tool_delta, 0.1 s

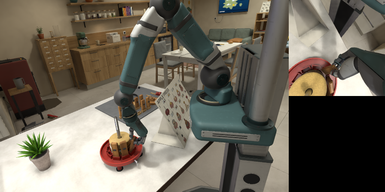R -95 511 637, -42 87 28, 81 49 -32, 8, tips 16 35 125, 24 59 125, 7 58 125. Base. Camera 656, -4 42 91, 100 9 0

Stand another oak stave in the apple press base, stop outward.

R494500499500499498492t501507498i499495498m500496498 B500500500
